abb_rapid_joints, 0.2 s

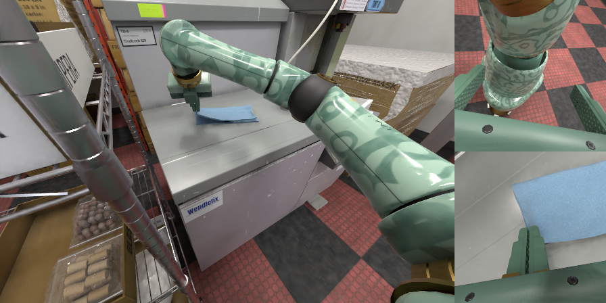R joints 121 25 -77 75 104 -122 -69, 746 -203 910, 45 -23 -86, -43 -90 1, 1. L joints 71 146 -75 136 -71 122 -172, 153 354 874, -38 -75 -53, -91 40 9, 110. Torso joints 87. Camera 271 -43 1123, 67 -39 -63, -51 -86 0
T_ROB_R: MoveAbsJ [120.7,25.5,-76.9,75.0,104.0,-121.8,-69.2], vmax, fine, tool0;
T_ROB_R: g_MoveTo 0.9;
T_ROB_L: MoveAbsJ [70.7,145.7,-75.0,136.1,-70.9,121.8,-172.5], vmax, fine, tool0;
T_ROB_L: g_MoveTo 110.0;
Set_torso [87.4];

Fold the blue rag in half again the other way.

T_ROB_R: MoveAbsJ [122.3,24.4,-76.6,73.1,105.6,-123.3,-69.4], vmax, fine, tool0;
T_ROB_R: g_MoveTo 2.3;
T_ROB_L: MoveAbsJ [70.7,145.6,-75.0,136.1,-70.9,121.8,-172.5], vmax, fine, tool0;
